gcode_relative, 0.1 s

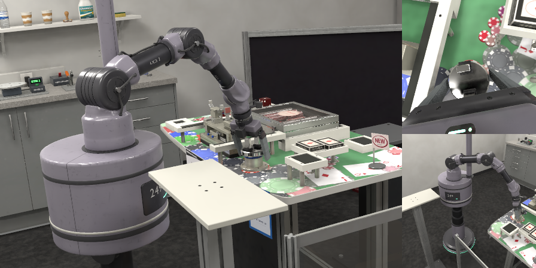R 251 622 911, 11 30 -95, 94 -34 0, 110. Camera 866 -1302 1552, -38 89 -26, 92 37 -8

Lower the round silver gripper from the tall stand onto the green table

G91 G1 X-1.2 Y-3.6 Z12.3
